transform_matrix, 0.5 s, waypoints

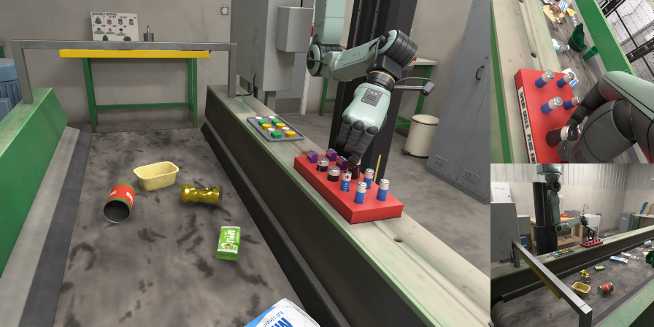R 203 422 275, 10 -14 -98, 74 67 -2, 10, tips 20 35 148, 21 74 150, 8 54 76, -14 52 68. Base. Camera 681 1051 590, -30 -86 -41, -95 30 5
matrix: -0.660 0.744 0.101 0.203 0.730 0.668 -0.144 0.422 -0.175 -0.021 -0.984 0.275; gripper: 0.010; thumb: 0.020 0.035 0.148; index: 0.021 0.074 0.150; middle: 0.008 0.054 0.076; ring: -0.014 0.052 0.068
base: 0.000 0.000 0.000

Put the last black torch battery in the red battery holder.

matrix: -0.658 0.745 0.112 0.203 0.728 0.667 -0.159 0.420 -0.193 -0.023 -0.981 0.274; gripper: 0.000; thumb: 0.022 0.054 0.143; index: 0.025 0.054 0.143
